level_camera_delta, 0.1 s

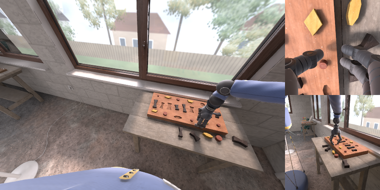R 454 707 393, -3 100 -2, -41 -3 -91, 35, tips 0 -30 176, 15 28 178, -15 28 178. Base. Camera 790, 0 71 71, 100 0 0

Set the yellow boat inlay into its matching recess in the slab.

R529502455501504498499t500501500i500501500m500500500 B500500500
